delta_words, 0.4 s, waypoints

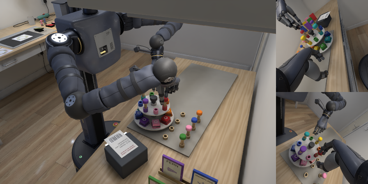R 79 498 662, -1 100 5, 26 -5 96, 31, tips 15 24 124, 23 69 126, 6 69 125, -10 40 66, -21 39 59. L 64 604 908, 0 100 0, -1 0 100, 41, tips 16 -19 124, 23 -74 125, 6 -75 125, -10 -41 66, -22 -38 59. Base. Camera 1479, -2 58 82, 100 4 0

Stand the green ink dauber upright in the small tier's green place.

R right 70 down 88 near 96 ccw 8 tipright 1 open 1t500500500m500500500r500500500l501500499 L right 0 close 1t500500500i500500500r500500500l500500500 B500500500
